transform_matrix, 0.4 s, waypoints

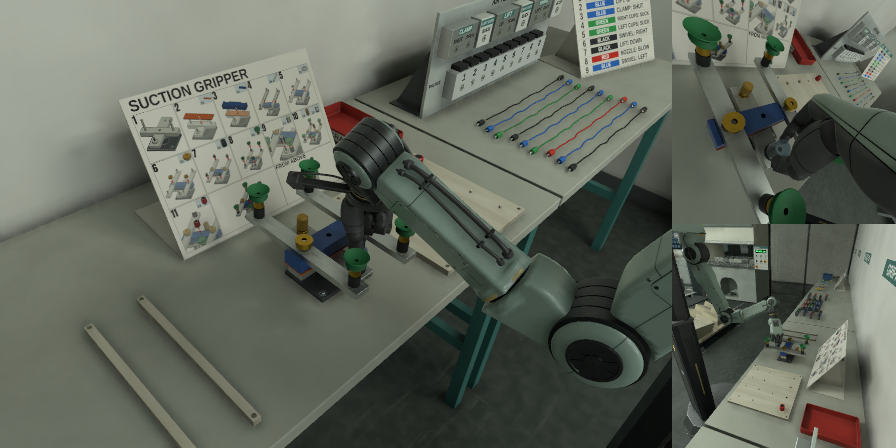R 303 -449 86, 3 13 -99, -55 -82 -12, 14, tips 19 33 149, 21 79 150, 8 53 77, -13 50 69. Base. Camera 611 143 669, -32 -71 -62, -93 36 6
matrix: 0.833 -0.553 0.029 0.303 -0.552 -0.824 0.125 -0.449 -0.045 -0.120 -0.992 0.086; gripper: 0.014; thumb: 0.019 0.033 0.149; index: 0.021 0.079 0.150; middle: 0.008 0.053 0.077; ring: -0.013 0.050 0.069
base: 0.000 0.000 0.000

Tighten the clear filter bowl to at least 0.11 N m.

matrix: 0.776 -0.630 0.036 0.303 -0.629 -0.767 0.129 -0.449 -0.054 -0.122 -0.991 0.087; gripper: 0.017; thumb: 0.020 0.030 0.149; index: 0.021 0.082 0.150; middle: 0.008 0.053 0.078; ring: -0.013 0.050 0.070
